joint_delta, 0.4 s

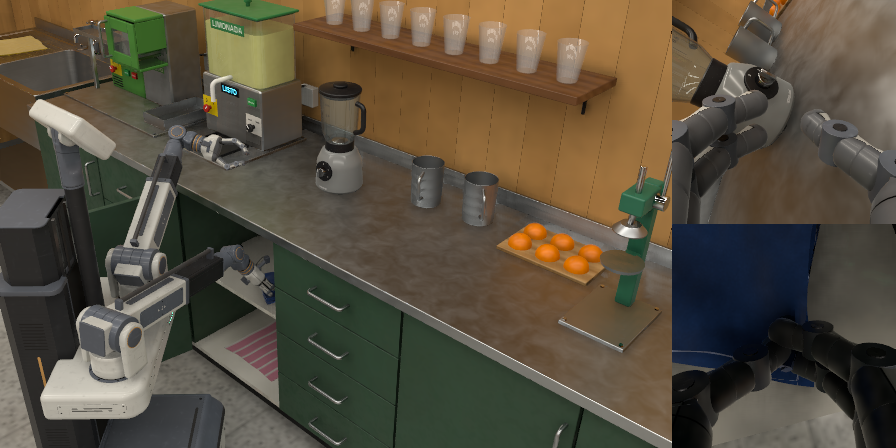R joints -62 82 178 -21 -52 128, 448 432 545, 49 32 -81, 54 -84 -1, 0, tips 0 -5 143, 12 -1 143, -12 9 146. L joints 79 120 85 84 -101 -30, 364 528 1032, 94 -30 -18, -30 -45 -84, 20, tips 0 19 146, 12 -18 146, -12 -18 146. Torso joints 317. Camera 628 -1809 2073, 2 87 -49, 100 -2 1

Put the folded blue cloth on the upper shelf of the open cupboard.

R496501498498498505500t500515491i500493497m500483492 L500500500500500500501t500500500i500500500m500499501
